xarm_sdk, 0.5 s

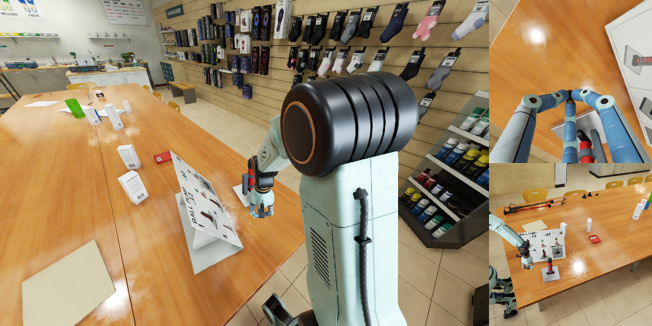R 321 -174 78, 0 0 -100, 96 27 0, 8, tips 0 -12 146, 10 5 147, -11 6 146. Base. Camera 47 153 651, 61 -53 -59, -66 -75 0
arm.set_servo_cartesian([321.1, -173.7, 78.5, 179.8, 0.2, 105.4])
arm.set_gripper_position(46)
arm.move_thumb(0.0, -12.2, 146.0)
arm.move_index(9.9, 4.8, 146.7)
arm.move_middle(-10.7, 5.9, 146.5)
base.move(0.0, 0.0, 0.0)

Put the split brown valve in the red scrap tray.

arm.set_servo_cartesian([322.6, -175.0, 88.5, 179.9, 0.1, 105.4])
arm.set_gripper_position(0)
arm.move_thumb(0.0, -6.6, 143.1)
arm.move_index(0.3, 0.6, 141.3)
arm.move_middle(-2.2, 1.4, 141.7)
base.move(0.1, 0.0, 0.0)
